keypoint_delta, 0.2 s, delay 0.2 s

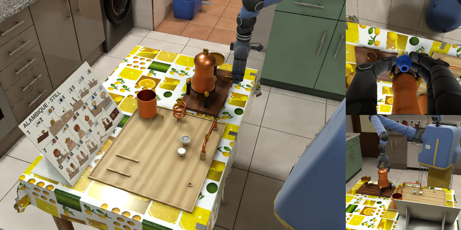R 294 878 1238, 0 100 -2, -22 -2 -98, 30, tips 0 -27 176, 15 23 178, -15 27 178. Base. Camera 1046, 0 67 74, 100 0 0

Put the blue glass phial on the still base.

R510510581498500488503501518t500510497i500493498m500490497 B500500500
